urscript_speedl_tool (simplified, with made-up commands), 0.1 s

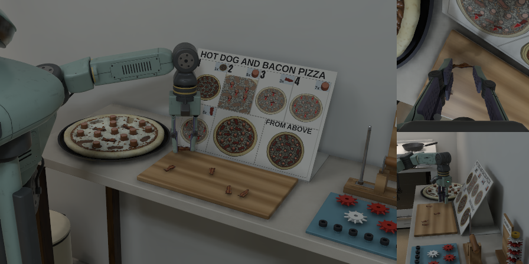R -22 658 1389, 0 100 -3, 100 0 4, 34. Camera 711, 1 41 91, 100 -3 0

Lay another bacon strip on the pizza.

speedl(in_tool([-0.023, 0.007, 0.005, -0.06, -0.27, -0.62]), a=5)
rq_move(190)
